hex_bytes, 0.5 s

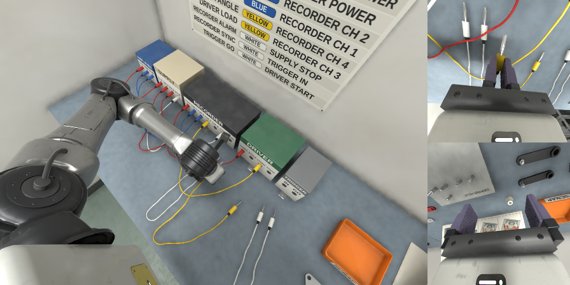R 437 553 -280, 0 100 0, -64 0 76, 94. L -8 596 210, 15 98 14, 70 0 -71, 12. Base. Head 50 62. Camera 1510, 0 88 47, 100 0 0

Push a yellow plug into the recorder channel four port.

8008008008008008000009354F683D8037FD7E3FFD800800800800800
